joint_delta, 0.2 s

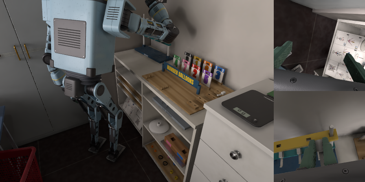R joints 76 42 -40 113 30 -112 65, 558 -326 1108, 59 -34 -73, -50 -86 0, 15. L joints 1 26 -48 45 -137 -22 -114, 132 298 441, 55 -22 -80, 66 -48 58, 110. Torso joints 475. Base. Camera -882 -819 1435, 74 39 -55, 45 -89 -3

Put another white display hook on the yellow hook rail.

R547423464417460507494485 B500500500
